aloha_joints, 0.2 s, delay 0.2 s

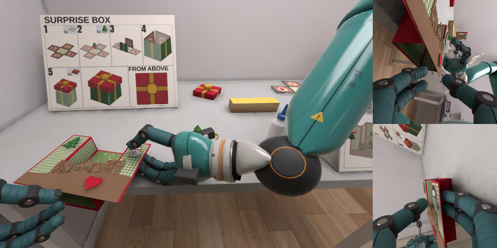R joints 77 49 -122 118 -53 -58 -49, 422 -41 45, 68 68 -26, -19 -18 -97, 20, tips 0 -19 146, 12 18 146, -12 18 147. L joints 10 26 -7 103 97 -73 105, 366 88 47, 10 -96 -26, 2 -26 97, 20, tips 0 19 146, 12 -18 146, -12 -18 147. Torso joints 483. Base. Head -24 34. Camera 189 -36 257, 76 -34 -56, -41 -91 0
[0.170, 0.453, -0.131, 1.789, 1.692, -1.268, 1.831, 0.16, 0.000, 0.019, 0.146, 0.012, -0.018, 0.146, -0.012, -0.018, 0.147, 1.347, 0.861, -2.124, 2.058, -0.923, -1.018, -0.848, 0.16, 0.000, -0.019, 0.146, 0.012, 0.018, 0.146, -0.012, 0.018, 0.147, 0.483, 0.000, 0.000, 0.000, -0.419, 0.595]

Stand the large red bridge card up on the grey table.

[0.171, 0.454, -0.131, 1.789, 1.692, -1.268, 1.831, 0.16, 0.000, 0.019, 0.146, 0.012, -0.018, 0.146, -0.012, -0.018, 0.147, 1.347, 0.855, -2.119, 2.051, -0.916, -1.015, -0.849, 0.15, 0.000, -0.019, 0.145, 0.012, 0.018, 0.146, -0.012, 0.018, 0.147, 0.483, 0.000, 0.000, 0.000, -0.419, 0.595]
